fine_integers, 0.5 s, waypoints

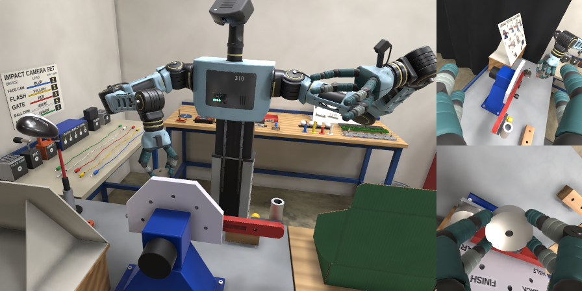R 480 -143 1085, 9 15 -98, -63 77 6, 35, tips 19 -26 130, 19 26 130, -19 27 131, -19 -27 131. L 542 304 1379, 39 -87 -30, -87 -45 19, 112, tips 18 66 131, 19 -66 131, -19 -66 131, -19 66 131. Base. Camera 1203 191 1513, -90 -19 -39, -22 97 4
48019,-14274,108469,-10050,28255,1650,3513,1885,-2580,13013,1857,2553,13049,-1857,2746,13075,-1857,-2724,13076,54228,30354,137874,18400,-9413,11810,11170,1846,6585,13087,1857,-6642,13094,-1857,-6566,13105,-1857,6612,13078,0,0,0

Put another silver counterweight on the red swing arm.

55961,-17800,110454,-8217,30253,-92,2018,1817,-1357,12702,1957,653,12449,-1857,551,12375,-1757,-626,12477,54265,30445,137844,18385,-9408,11809,11170,1848,6598,13083,1857,-6593,13042,-1857,-6653,13100,-1857,6617,13078,1,5,4
